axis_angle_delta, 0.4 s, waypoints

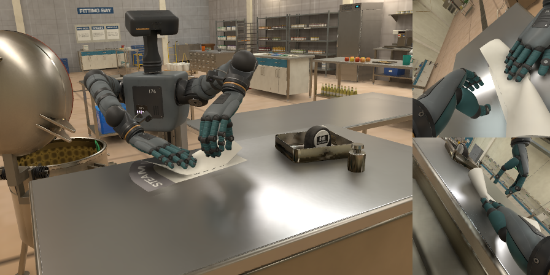R 500 248 1129, 6 29 -96, 23 93 30, 30, tips 56 104 75, 27 144 97, 4 154 101, -17 145 97, -39 123 86. L 549 416 1232, 5 9 -99, -90 44 -1, 50, tips 15 -15 124, 21 -80 125, 4 -79 125, -13 -80 122, -27 -82 109. Camera 1368 670 1509, -91 -32 -28, -32 95 -4

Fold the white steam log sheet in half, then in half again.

right position: -0.1 0.1 -0.2; rotation: -0.97 0.25 -0.02 0.3; gripper: 2.9; thumb: -0.2 0.1 0.0; index: 0.1 -0.1 0.1; middle: 0.0 -0.2 0.3; little: 0.0 0.0 0.0
left position: 0.0 0.0 0.0; rotation: -0.83 -0.56 0.02 0.6; gripper: 5.0; thumb: 0.0 0.0 0.0; index: 0.0 0.0 0.0; middle: 0.0 0.0 -0.1; ring: 0.0 0.0 0.0; little: 0.0 0.0 0.0
